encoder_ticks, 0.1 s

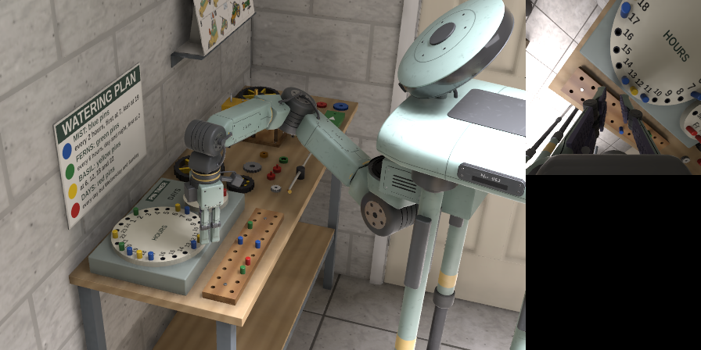R joints 21 109 -73 110 -67 99 -143, 565 265 116, 1 0 -100, 83 -55 0, 22. Torso joints 598. Base. Camera -244 1309 1045, 46 -73 -51, -84 -54 2
2288,3284,1223,3299,1289,3173,424,22,598,0,0,2048

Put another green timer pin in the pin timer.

2317,3284,1230,3404,1310,3140,529,22,597,0,0,2048
